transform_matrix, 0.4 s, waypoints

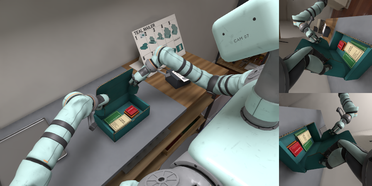R 508 -105 1015, 47 10 -88, 3 99 13, 0, tips 13 27 104, 17 37 103, 3 39 103. L 505 87 1014, 46 -11 -88, -1 99 -13, 0, tips 15 -30 104, 17 -40 104, 4 -42 103. Base. Camera 23 332 1575, 52 -51 -68, -70 -71 0
right matrix: -0.881 0.034 0.473 0.508 0.092 0.991 0.099 -0.105 -0.465 0.130 -0.876 1.015; gripper: 0.000; thumb: 0.013 0.027 0.104; index: 0.017 0.037 0.103; middle: 0.003 0.039 0.103
left matrix: -0.886 -0.011 0.464 0.505 -0.071 0.991 -0.111 0.087 -0.459 -0.131 -0.879 1.014; gripper: 0.000; thumb: 0.015 -0.030 0.104; index: 0.017 -0.040 0.104; middle: 0.004 -0.042 0.103
base: 0.000 0.000 0.000

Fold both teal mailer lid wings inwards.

right matrix: -0.868 0.035 0.495 0.505 0.096 0.990 0.099 -0.105 -0.487 0.134 -0.863 1.012; thumb: 0.016 0.051 0.094; index: 0.016 0.021 0.094; middle: 0.004 0.038 0.102
left matrix: -0.869 -0.006 0.495 0.502 -0.070 0.991 -0.111 0.087 -0.490 -0.131 -0.861 1.011; thumb: 0.017 -0.053 0.094; index: 0.016 -0.025 0.096; middle: 0.004 -0.040 0.102
